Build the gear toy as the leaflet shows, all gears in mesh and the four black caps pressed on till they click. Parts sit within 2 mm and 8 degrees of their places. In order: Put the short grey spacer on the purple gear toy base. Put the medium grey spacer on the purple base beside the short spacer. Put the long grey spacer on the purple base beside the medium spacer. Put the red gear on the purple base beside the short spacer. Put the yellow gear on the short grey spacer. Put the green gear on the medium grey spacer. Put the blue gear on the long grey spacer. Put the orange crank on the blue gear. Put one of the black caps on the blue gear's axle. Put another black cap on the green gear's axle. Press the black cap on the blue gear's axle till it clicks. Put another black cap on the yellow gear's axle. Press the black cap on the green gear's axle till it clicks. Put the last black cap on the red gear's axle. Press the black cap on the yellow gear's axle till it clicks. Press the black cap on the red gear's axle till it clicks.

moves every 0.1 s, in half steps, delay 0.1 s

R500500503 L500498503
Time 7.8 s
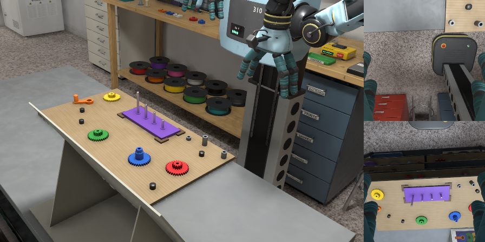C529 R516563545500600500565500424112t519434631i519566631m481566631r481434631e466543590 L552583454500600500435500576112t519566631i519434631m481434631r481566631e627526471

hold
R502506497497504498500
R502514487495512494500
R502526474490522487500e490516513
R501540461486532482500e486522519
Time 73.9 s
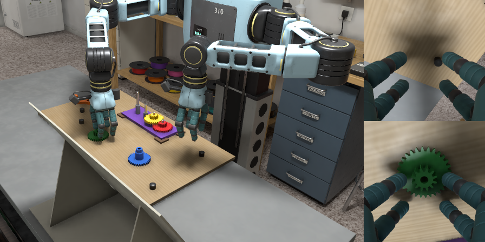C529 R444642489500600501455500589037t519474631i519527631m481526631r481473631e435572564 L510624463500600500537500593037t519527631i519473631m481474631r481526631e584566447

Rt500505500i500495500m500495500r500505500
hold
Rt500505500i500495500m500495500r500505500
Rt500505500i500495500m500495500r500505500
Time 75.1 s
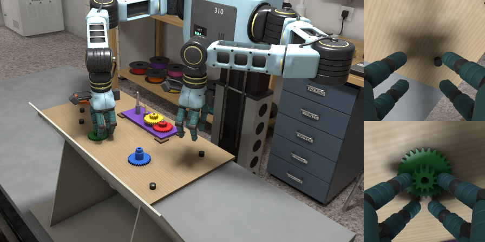C529 R444642489500600501455500589025t519480631i519521631m481511631r481488631e435572564 L510624463500600500537500593037t519527631i519473631m481474631r481526631e584566447

Rm500495500r500505500
Rm500495500r500505500
Rt500505498i500494498m500495497r500506497
R500496503t500510497i500486496m500488493r500512493
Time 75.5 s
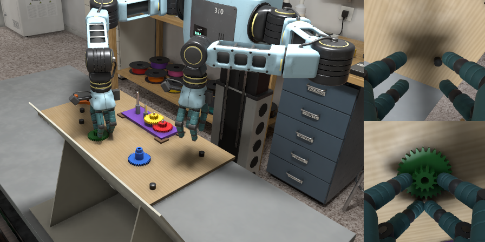C529 R444642489500600501455500589025t519480631i519521631m481507631r481493632e435572564 L510624463500600500537500593037t519527631i519473631m481474631r481526631e584566447

R500494503t500511496i500483494m500486491r500515491
R500484503m500486492
R503470503499502502500t500510496i500484494m500486492r500515492
R509454508499504502500i500483494m500485492
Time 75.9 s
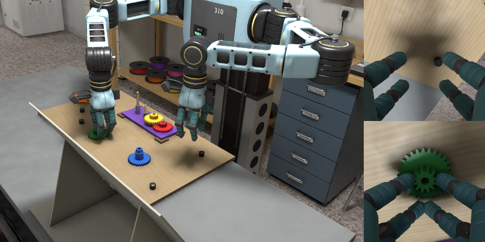C529 R444641489500600501455500589021t519482630i519519630m481505630r481495630e435571564 L510624463500600500537500593037t519527631i519473631m481474631r481526631e584566447

R519440515500506500500t500510497
R533432529i500482494r500515492
R553430546501506498500t500511496i500481493m500484491r500516491
R573434563500506500500
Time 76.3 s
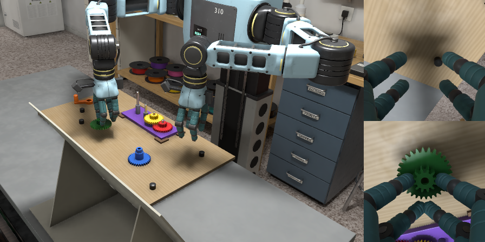C529 R448632492500600500457500590020t519482630i519519630m481505630r481495630e434567566 L510624463500600500537500593037t519527631i519473631m481474631r481526631e584566447

R590444576500506500500i500482493
R602458584501506498500
R605474586501506498500e488480527
R600490580e493484518
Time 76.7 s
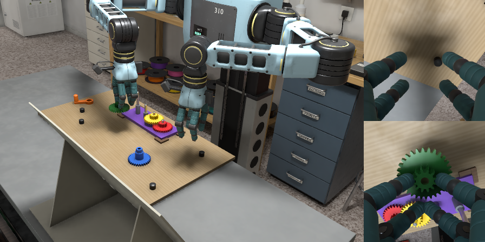C529 R461623503499600499460500592020t519482630i519519630m481505630r481495630e430563572 L510624463500600500537500593037t519527631i519473631m481474631r481526631e584566447

R589502568501506498500e498494506
R572510554e500500500
R554512539503506497500
R535512526
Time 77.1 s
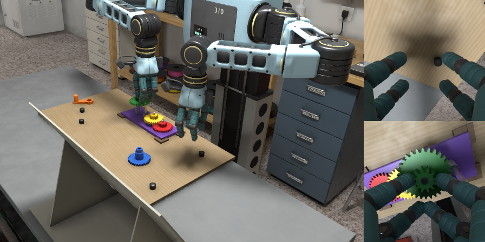C529 R475623513499600499463501593020t519482630i519519630m481505630r481495630e430561574 L510624463500600500537500593037t519527631i519473631m481474631r481526631e584566447

R520506514501504498500
R509502508
hold
hold
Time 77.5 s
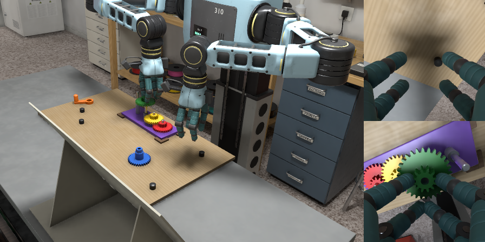C529 R478625515500600500465500594020t519482630i519519630m481505630r481495630e430561573 L510624463500600500537500593037t519527631i519473631m481474631r481526631e584566447

hold
R502504504501500498500
R502508504503500500500
R503512503
R503512503
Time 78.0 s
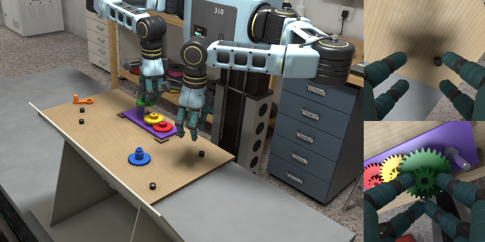C529 R478625515501600501465499594020t519482630i519519630m481505630r481495630e430562573 L510624463500600500537500593037t519527631i519473631m481474631r481526631e584566447

R502510501
R500510503
R499514504
R499518504
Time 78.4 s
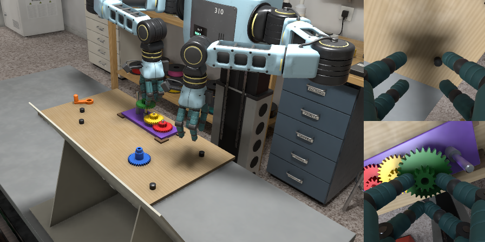C529 R479627515500600501465499594020t519482630i519519630m481505630r481495630e430562572 L510624463500600500537500593037t519527631i519473631m481474631r481526631e584566447

R500520503
R503522503
R503522503
R502520504
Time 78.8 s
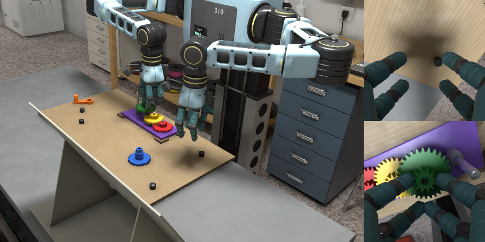C529 R479631515500600501465499594020t519482630i519519630m481505630r481495630e430564572 L510624463500600500537500593037t519527631i519473631m481474631r481526631e584566447

R500516503
R500512503t500508498i500486495m500488494r500512494
Rt500503499i500495498m500496498r500504498
R500500503t500499500i500501500m500501500r500499500
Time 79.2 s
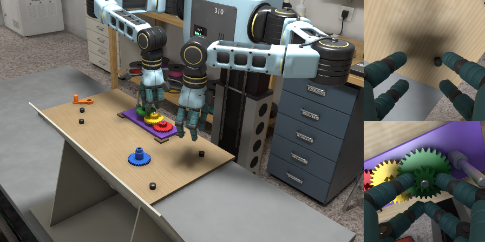C529 R479633515500600501465499594021t519482630i519519630m481506630r481494630e430565572 L510624463500600500537500593037t519527631i519473631m481474631r481526631e584566447

Rt500497500i500503500m500503500r500497500
Rt500495500i500505500m500505500r500495500
Rt500489500i500511500m500517500r500482500
Rt500493500i500507500m500517501r500483501
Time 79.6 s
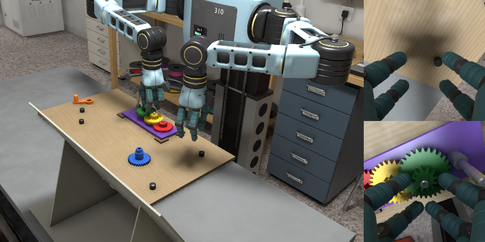C529 R479633515500600501465499594030t519477630i519523631m481510630r481490630e430565572 L510624463500600500537500593037t519527631i519473631m481474631r481526631e584566447

Rt500498501i500501501
Ri500498500m500507500r500494500
R502498501i500498500m500503500r500497500 L499498502500498500500
R502492501m500502500 L489500501500486500500
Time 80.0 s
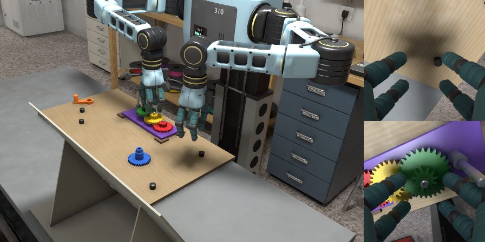C529 R479633515500600501465499594038t519473631i519527631m481525631r481475631e430565572 L510624463500600500537500593037t519527631i519473631m481474631r481526631e584566447

R502482501500498500500 L475502502500472500500
R502466501500484500500 L456504500500454500500
R499450502500470500500t500501499 L437506498500438500500
R491430505500458500500t500505499i500494499m500494499r500506499 L420510496500424500500
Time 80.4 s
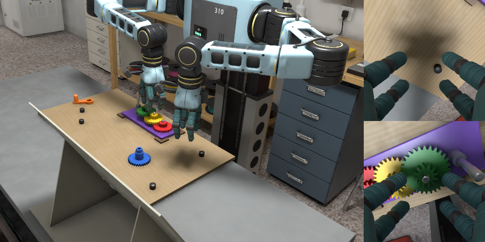C529 R479630515500600501461499592037t519473631i519527631m481526631r481474631e430564572 L505624462500600500521500598037t519527631i519473631m481474631r481526631e581566447

R481414510498454499500t500503500i500497500m500497500r500502500 L407516496499414502500
R462400518498452499500t500505499i500493499m500493499r500507499 L399518494499408502500
R442394527500450500500t500500501i500500501m500500501r500500501 L394520493497406500500e393506513
R417404538500450500500 L401520494499412502500
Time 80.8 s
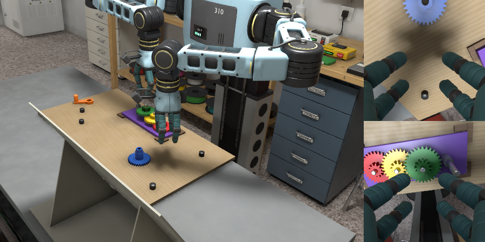C529 R475617516500600501440500580027t519478631i519522630m481521630r481478630e429559575 L491627461501600501475499597037t519527631i519473631m481474631r481526631e568567447

R398422545500450500500 L413520496499422502500
R382448553500452500500t500499500i500501500 L434520498497436503500
R370468554502450501500m500501500r500499500 L456518500497450503500
R366490556502450501500 L476512501499468502500
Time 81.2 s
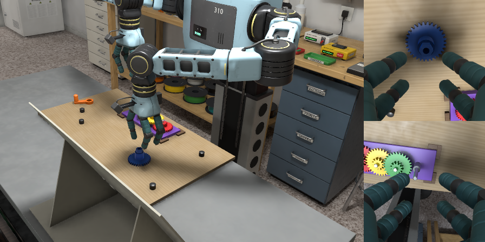C529 R459605523501600500421501561031t519476632i519523631m481523631r481477631e426555589 L477630460501600501438500579037t519527631i519473631m481474631r481526631e554569449

R365508554502450501500 L490506500499482502500
R369526553502452501500e498522581
R372540552502452501500e501522574
R376550550502452501500e503522565
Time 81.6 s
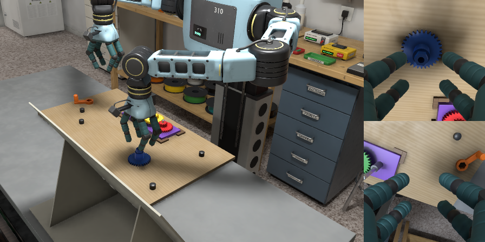C529 R438606531501600500407501537031t519476631i519524631m481524631r481476631e424559604 L475632460500600500430500571037t519527631i519473631m481474631r481526631e551569450

R377560549500450503500
R388572545500450503500
R400582542500450503500
R422588535500450503500
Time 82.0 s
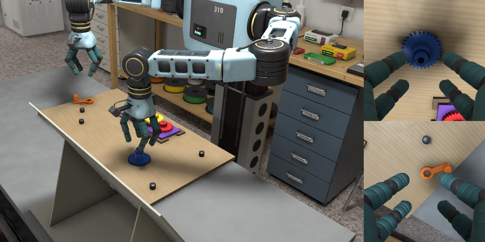C529 R419615538501600500401501511031t519476631i519524631m481524631r481476631e425562613 L475632460500600500430500571037t519527631i519473631m481474631r481526631e551569450

R442588527499452502500
R465576518499450502500
R481560513499454502500
R491536508500466503500
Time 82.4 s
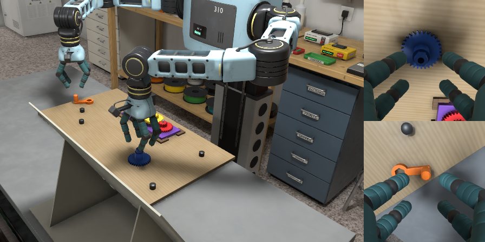C529 R410628541501600500401501484031t519476631i519524631m481524631r481476631e425567616 L475632460500600500430500571037t519527631i519473631m481474631r481526631e551569450

R499518504
R500506503
hold
hold
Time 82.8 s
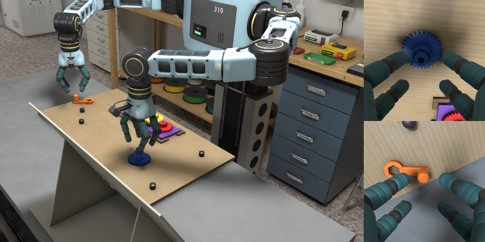C529 R409632542500600500404500473031t519476631i519524631m481524631r481476631e426568617 L475632460500600500430500571037t519527631i519473631m481474631r481526631e551569450

hold
hold
hold
R506498499 L506500499
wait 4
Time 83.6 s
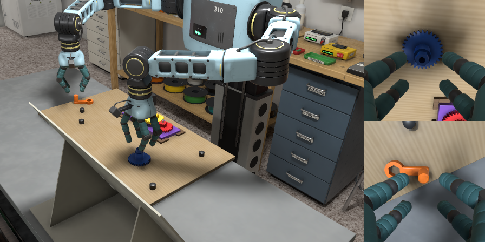C529 R409632542500600500404500473031t519476631i519524631m481524631r481476631e426568617 L475632460500600500430500571037t519527631i519473631m481474631r481526631e551569450

L512508507
L520518511
L521528512
R503498500 L514532509
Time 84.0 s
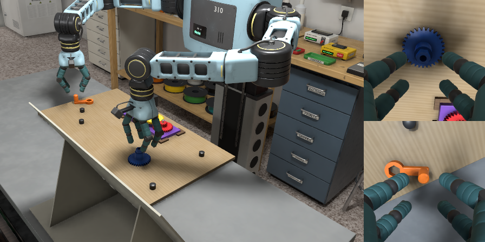C529 R409632542500600500404500473031t519476631i519524631m481524631r481476631e426568617 L477633461500600500430500571037t519527631i519473631m481474631r481526631e552570450

L507534504
L504532501
L504526501
L503518500
